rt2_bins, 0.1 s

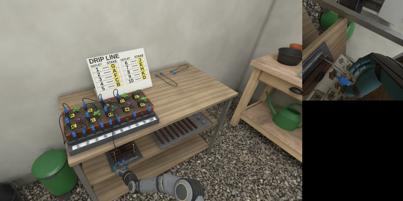R 689 130 617, 84 -39 -39, 40 91 -5, 35, tips 13 16 104, 18 63 105, 3 64 105. Base. Camera 144 179 1544, 71 -31 -63, -40 -92 0

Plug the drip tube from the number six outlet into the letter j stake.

0 131 126 127 128 129 123 169 127 126 129 128 128 128 128 125 128 128 128 128
